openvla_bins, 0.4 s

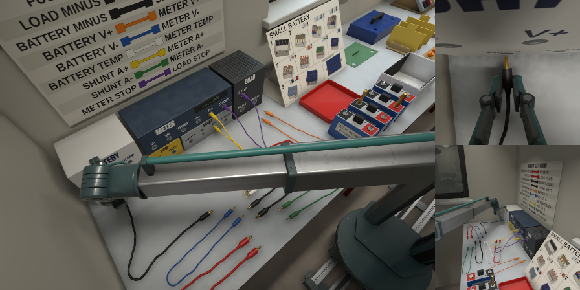R -300 161 725, -17 33 93, 79 -52 33, 14. Base. Camera 700, -6 -60 -80

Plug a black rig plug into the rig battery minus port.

124 123 132 128 128 128 0 128 128 128
